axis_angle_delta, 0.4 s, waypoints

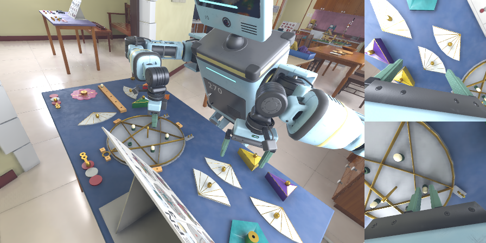R 460 -65 29, 0 1 -100, -64 -76 0, 21. L 381 308 108, 0 0 -100, 57 -82 0, 110. Base. Camera 811 449 495, -58 -57 -58, -76 63 14

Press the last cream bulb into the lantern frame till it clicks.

right position: 0.0 -0.1 0.5; rotation: -0.79 0.20 0.58 0.1; gripper: 3.2
left position: 0.0 0.0 0.0
base: 0.0 0.0 0.0
